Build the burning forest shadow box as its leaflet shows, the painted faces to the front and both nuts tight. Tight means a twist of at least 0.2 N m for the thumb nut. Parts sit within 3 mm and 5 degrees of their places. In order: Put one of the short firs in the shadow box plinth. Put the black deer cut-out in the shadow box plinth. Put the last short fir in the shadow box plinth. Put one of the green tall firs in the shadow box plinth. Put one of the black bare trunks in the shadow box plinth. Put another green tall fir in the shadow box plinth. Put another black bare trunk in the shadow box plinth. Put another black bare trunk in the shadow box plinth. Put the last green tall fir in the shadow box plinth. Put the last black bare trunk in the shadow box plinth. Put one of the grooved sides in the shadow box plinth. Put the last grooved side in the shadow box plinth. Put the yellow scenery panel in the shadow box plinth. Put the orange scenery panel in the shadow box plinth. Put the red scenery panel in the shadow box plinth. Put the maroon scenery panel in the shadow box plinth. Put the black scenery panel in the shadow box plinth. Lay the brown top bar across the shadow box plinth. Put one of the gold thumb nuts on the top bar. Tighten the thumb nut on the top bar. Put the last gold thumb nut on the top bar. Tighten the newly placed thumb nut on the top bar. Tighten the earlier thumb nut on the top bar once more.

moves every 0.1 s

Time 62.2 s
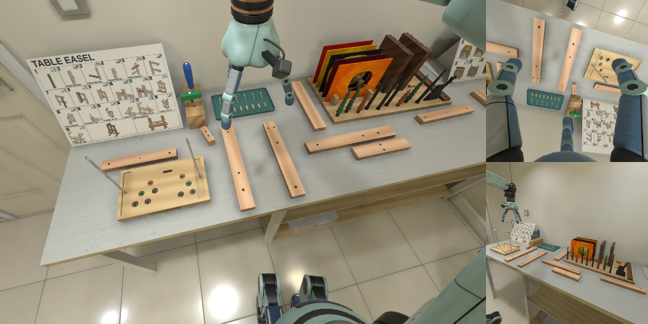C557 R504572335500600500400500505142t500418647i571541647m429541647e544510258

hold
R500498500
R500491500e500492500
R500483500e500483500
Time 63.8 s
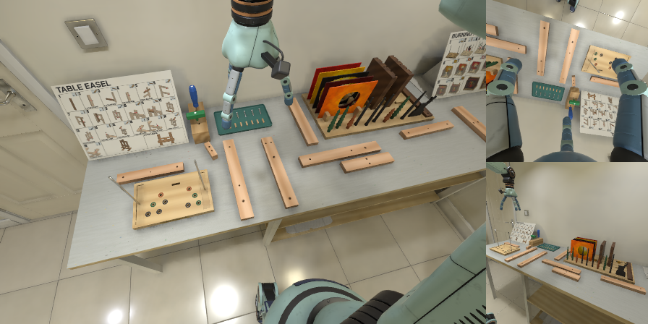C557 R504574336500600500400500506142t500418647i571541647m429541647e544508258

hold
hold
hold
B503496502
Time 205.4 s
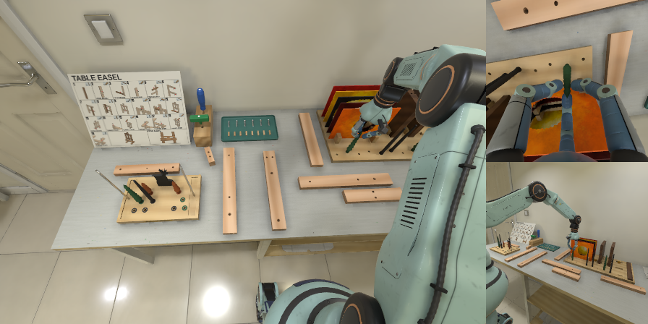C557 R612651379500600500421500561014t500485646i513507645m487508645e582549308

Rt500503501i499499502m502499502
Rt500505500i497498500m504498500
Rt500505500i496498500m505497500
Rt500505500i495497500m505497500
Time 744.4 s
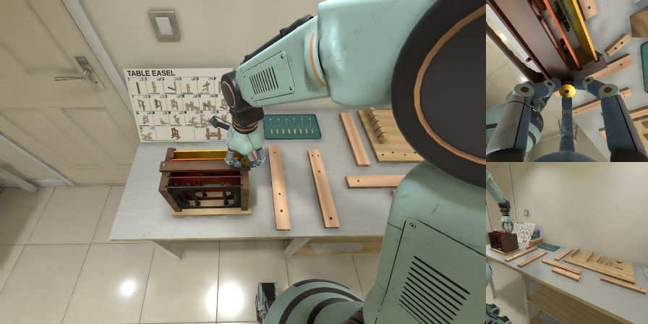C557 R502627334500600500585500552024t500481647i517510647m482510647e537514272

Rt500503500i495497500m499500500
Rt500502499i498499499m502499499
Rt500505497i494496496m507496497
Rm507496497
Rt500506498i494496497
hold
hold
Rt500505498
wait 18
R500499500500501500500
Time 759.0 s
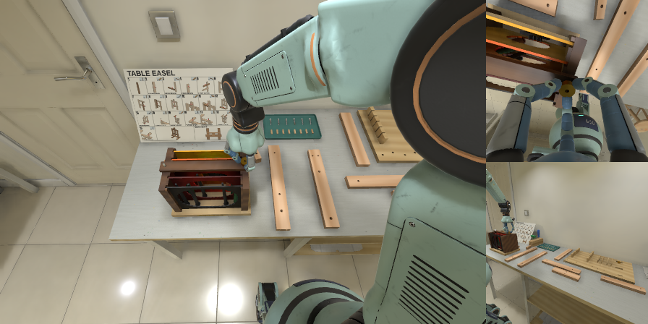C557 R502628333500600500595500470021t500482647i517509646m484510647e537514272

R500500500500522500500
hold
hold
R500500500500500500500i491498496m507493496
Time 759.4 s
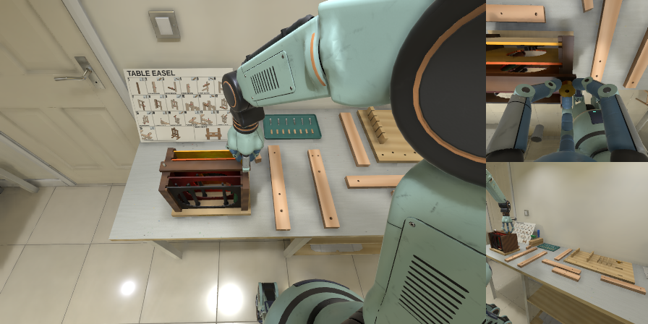C557 R502628333500600500588500452021t500482647i517509646m484510647e537514272

Rt500503498i496499498m503497498
Rt500499500i501500500m500501500
Rt500498500i502501500m498501500
Rt500496500i504502500m497502500
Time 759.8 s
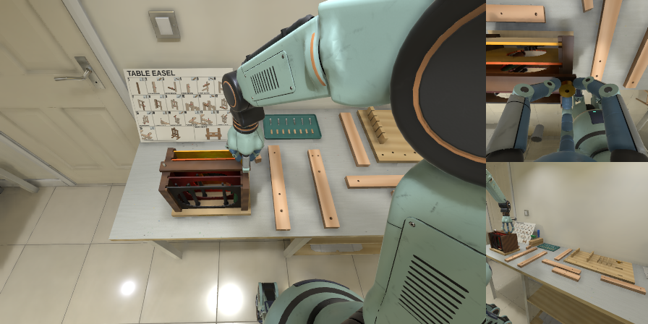C557 R503628333500600500588500452024t500480647i518510646m483510647e537514272

hold
Rt500497500i502501500
Rm499501500
hold
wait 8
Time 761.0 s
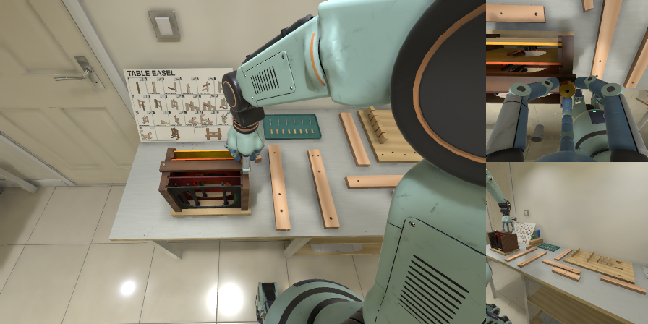C557 R503628333500600500588500452031t500476647i520511646m480512647e537514272

R500500500500497500500
R500500500500486500500
R500500500500475500500
R500500500500470500500
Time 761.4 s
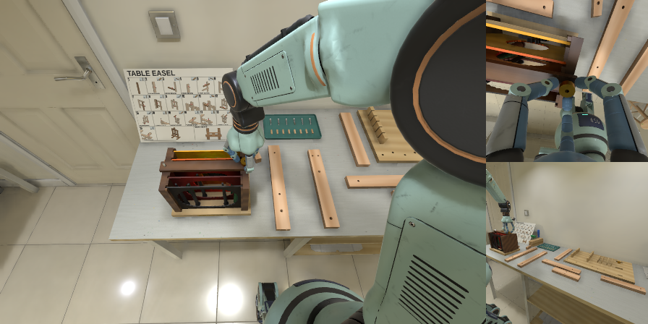C557 R503628333500600500597500475031t500476647i520511646m480512647e537514272

R500500500500469500500
R500500500500469500500
R500500500500469500500
R500500500500469500500
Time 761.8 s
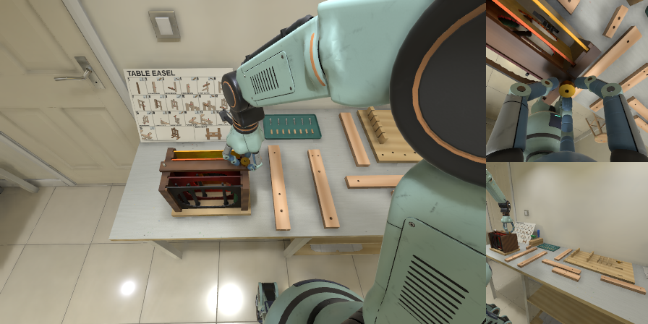C557 R503628333500600500597500522031t500476647i520511646m480512647e537514272

R500500500500469500500
R500500500500469500500
R501500500500469500500
R501500500500469500500
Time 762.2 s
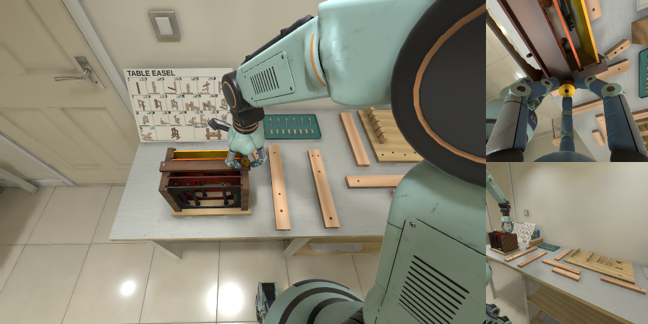C557 R503628334500600500580500560031t500476647i520511646m480512647e537514272

R500500500500470500500
R500500500500469500500
R500500500500470500500
R500500500500469500500
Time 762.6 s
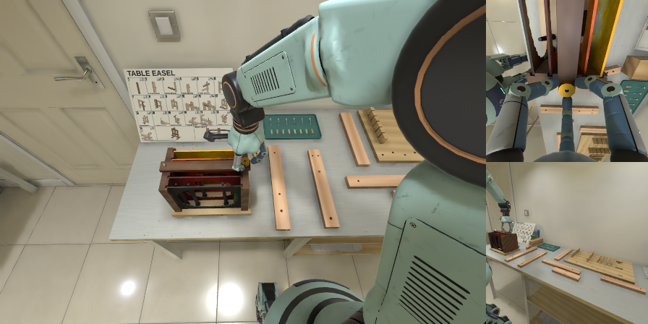C557 R503628334500600500541500591031t500476647i520511646m480512647e537514272

R500500500500469500500
R500500500500469500500
R500500500500470500500
R500500499500469500500
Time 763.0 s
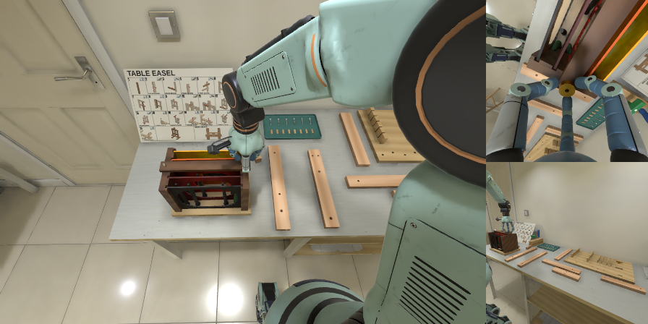C557 R503628334500600500495500600031t500476647i520511646m480512647e537514272

R499500499500470500500
R499500500500469500500
R500500501500469499500
R501500500500469499500
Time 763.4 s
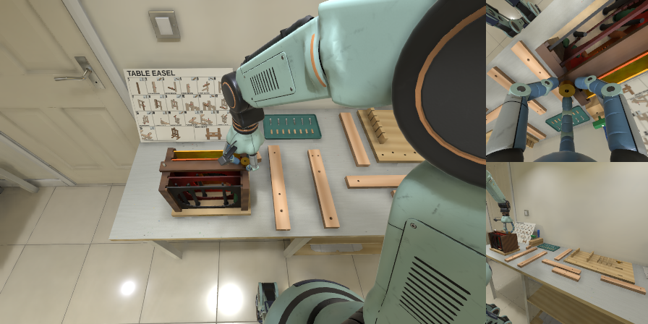C557 R502628334501600501450500587031t500476647i520511646m480512647e537514272

R500500500500470500500
R500500500500470500500
R500500501500469500500
R500500501500472500500
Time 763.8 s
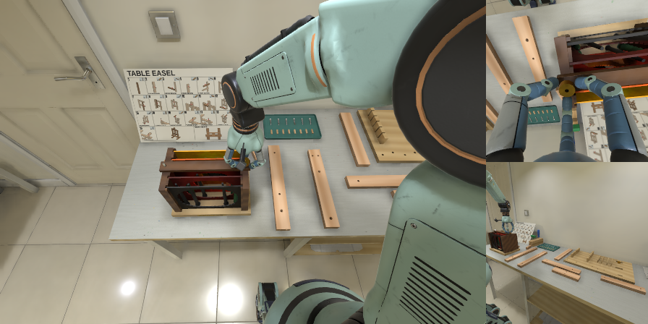C557 R502628334500600501417500556031t500476647i520511646m480512647e537514272

R500500500500484500500
hold
hold
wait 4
Rt500505500i496498500m504497500
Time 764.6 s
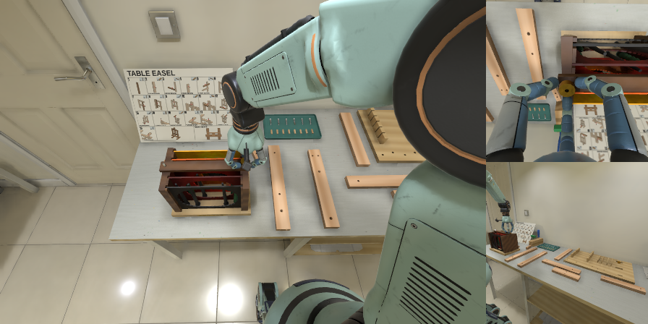C557 R502628334500600501412500548031t500476647i520511646m480512647e537514272

hold
Rt500505500i496498500m504497500
Rt500501500i496498500m505497500
Rt500502499i498499499m502498499
Rt500506498i494497497m506496497
Rt500507497i493496496m507496496
Rt500505498i494497498m506497497
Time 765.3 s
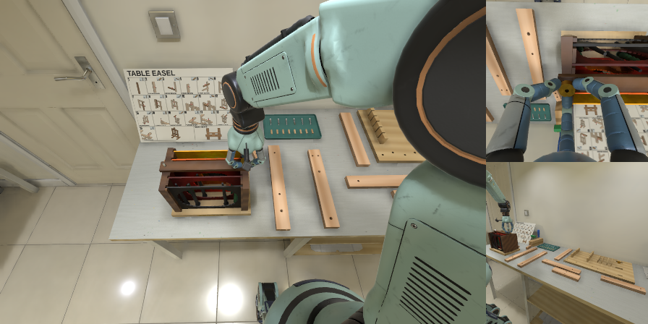C557 R502628334500600501412500548022t500481647i517509646m484509647e537514272

Ri495497498
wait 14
R500500500500503500500
R500500500500518500500
R500500500500532500500
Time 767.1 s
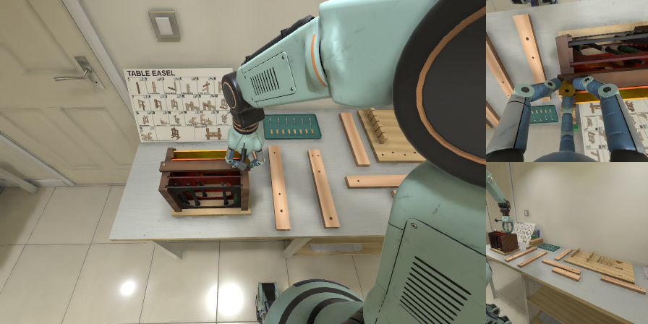C557 R502628334500600501418500558022t500481647i517509647m484510647e537514272

R500500500500539500500
R500500500500540500500t500505498i493498497m506495497
R500500500500540500500t500506497i492498496m506494496
R500500500500540500500t500507497i491497496m507494496
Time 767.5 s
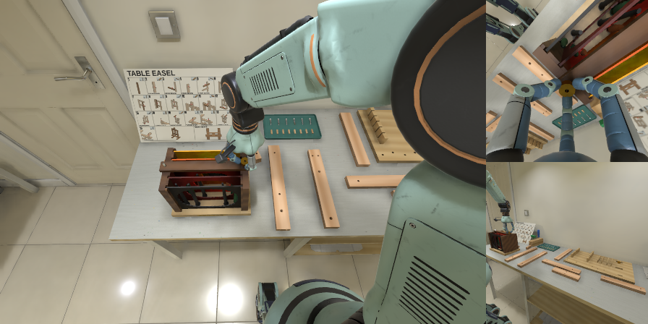C557 R502628334501600500465500594022t500481647i517509646m484510647e537514272

R500500500500539500500
R500500500500539500500
R500500500500540501500
R500500500500540501500
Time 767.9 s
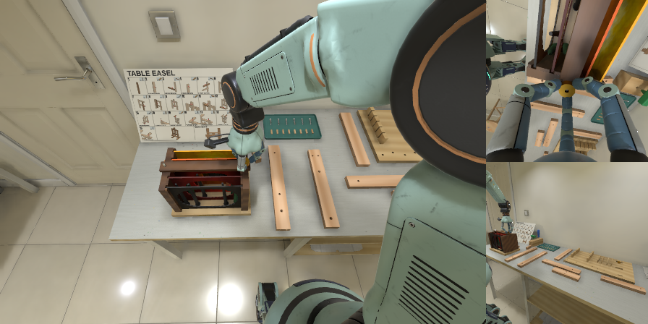C557 R502628334500600500530500595021t500481646i517509646m484510646e537514272

R500500500500541500500
R500500500500540500500
R500500500500540500500
R500500500500540500500
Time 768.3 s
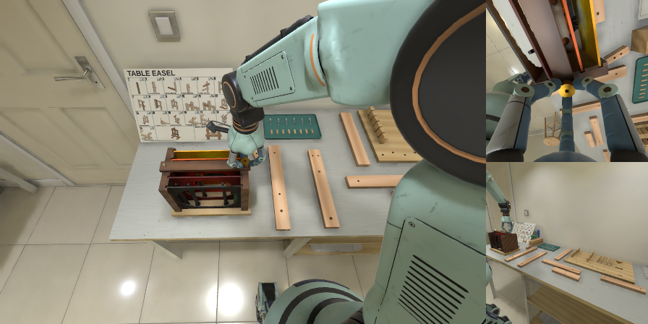C557 R503628334500600500579500561021t500481646i517509646m484510646e537514272

R500500500500539500500
R500500500500540500500
R500500500500540500500
R500500500500540500500
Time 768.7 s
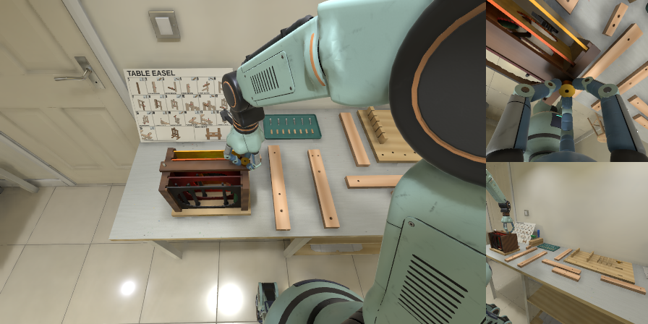C557 R503628333500600500600500507021t500481646i517509646m484510646e537514272

R500500500500539500500
R500500500500540500500
R500500500500537500500
R500500500500522500500
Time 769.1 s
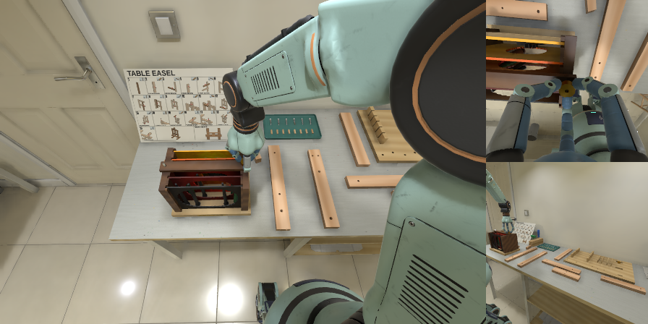C557 R503628333500600500590500457021t500481646i517509646m484510646e537514272

Rt500505498i493499498m506495497
Rt500504498i494500498m505495497
hold
R500500500500500500500t500503499i496499499m504497498
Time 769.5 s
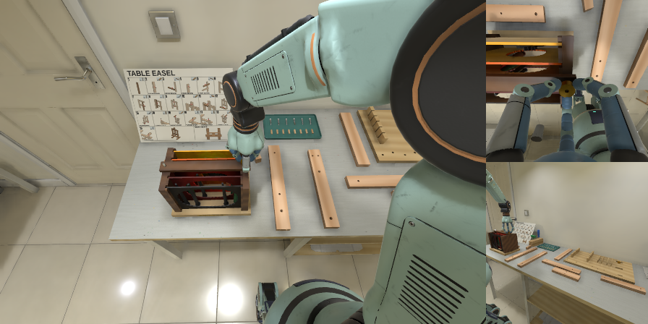C557 R503628333500600500588500452022t500481646i517510646m484509646e537514272

Rt500501500i499499500m501499500
Rt500499500i501500500m499501500
Rt500497500i503502500m497502500
Rt500497500
hold
Rm498501500
Rt500499500
hold
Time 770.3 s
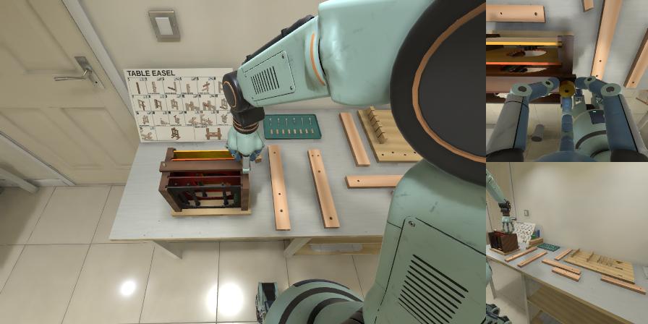C557 R503628333500600500588500452031t500477647i520511647m480512647e537514272

hold
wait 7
R500500500500497500500
R500500500500486500500
R500500500500475500500
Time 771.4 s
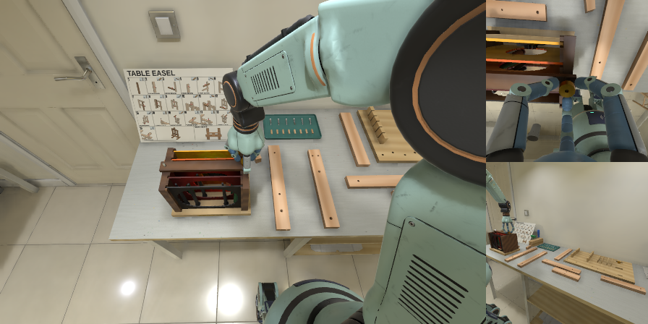C557 R503628333500600500592500460031t500477647i520511647m480512647e537514272

R500500500500470500500
R500500500500469500500
R500500500500469500500
R500500500500470500500
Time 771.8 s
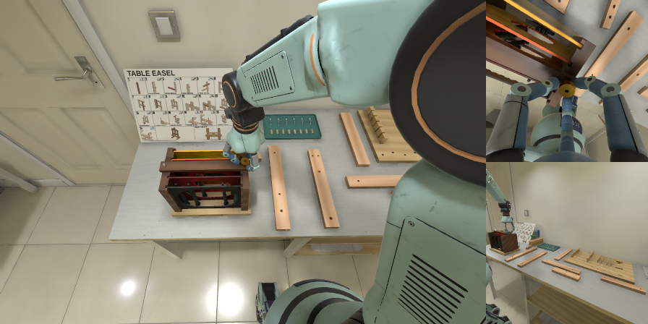C557 R503628333500600500600500504031t500477647i520511647m480512647e537514272

R500500500500469500500
R500500500500469500500
R500500500500469500500
R500500500500469500500
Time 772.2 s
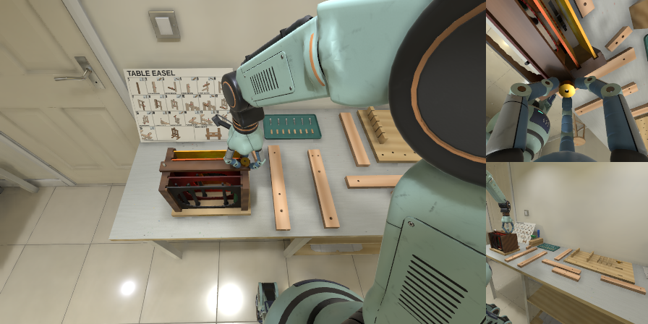C557 R503628333500600500587500549031t500477647i520511647m480512647e537514272

R500500500500469500500
R500500500500470500500
R500500500500469500500
R500500500500469500500
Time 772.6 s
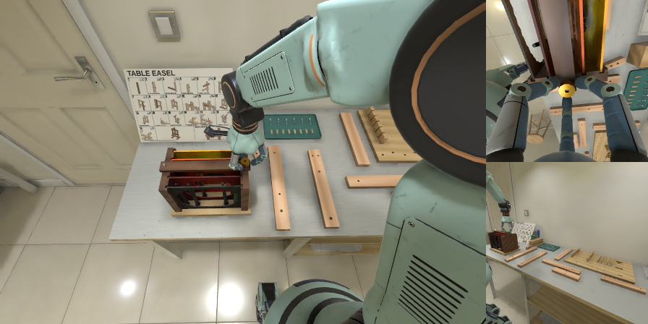C557 R503628334500600500556500583031t500477647i520511647m480512647e537514272

R500500500500470500500
R500500500500470500500
R500500500500469500500
R500500500500470500500
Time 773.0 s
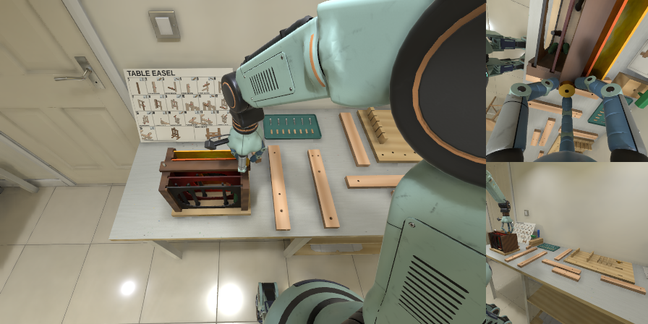C557 R502628334500600500512500599031t500477647i520511647m480512647e537514272

R500500500500470500500
R501500500500470500500
R501500500500469500500
R500500500500469500500
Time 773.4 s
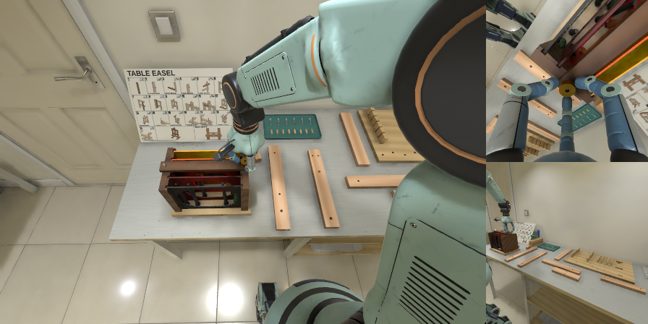C557 R503628334500600500467500594031t500477647i520511647m480512647e537514272

R499500500500469499500
R499500500500470499500
R500500500500470500500
R500500500500470500500
